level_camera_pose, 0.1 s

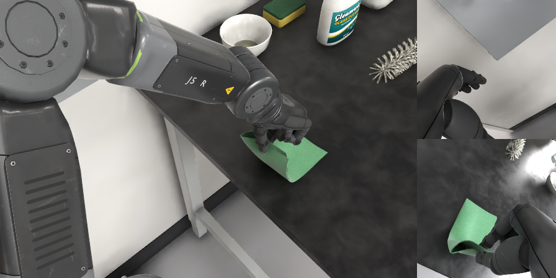R 60 605 432, -14 98 -11, 78 18 60, 0, tips 14 38 125, 17 52 126, 7 45 62, -10 43 56, -22 42 51. L -499 500 184, 0 100 0, 64 0 -77, 96, tips 15 12 123, 21 -106 124, 4 -106 125, -13 -107 122, -28 -104 102. Camera 1605, -6 80 59, 100 7 0
R515651358486598489578518560000t500500500i500500500m500500500r500500500l500500500 L375625296500600500564500423096t500500500i500500500m500500500r500500500l500500500

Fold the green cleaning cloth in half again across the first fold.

R518650361472593478574536557000t502522491i503478490r500499500
